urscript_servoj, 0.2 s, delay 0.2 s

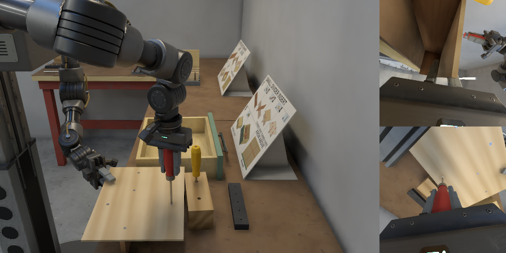R joints 85 36 -111 99 -66 -8 84, 497 -271 1006, 1 0 -100, -93 36 -1, 27. L joints 0 -2 -79 62 35 23 -75, 303 -171 888, 68 -74 0, 0 0 100, 22. Torso joints 940. Base. Camera 560 -994 1469, -1 91 -42, 100 2 0
servoj([1.4797, 0.6261, -1.9386, 1.7326, -1.1595, -0.1448, 1.4632]) # right
rq_move(193) # right
servoj([-0.0039, -0.0276, -1.3849, 1.0792, 0.6121, 0.3949, -1.3166]) # left
rq_move(204) # left
set_torso([0.940])
set_base([0.000, 0.000, 0.0000])

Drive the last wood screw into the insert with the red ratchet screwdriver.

servoj([1.5373, 0.6009, -2.0697, 1.7313, -1.0574, -0.1016, 0.5304]) # right
rq_move(255) # right
servoj([-0.0014, -0.0270, -1.3852, 1.0854, 0.6101, 0.3869, -1.3173]) # left
set_torso([0.938])
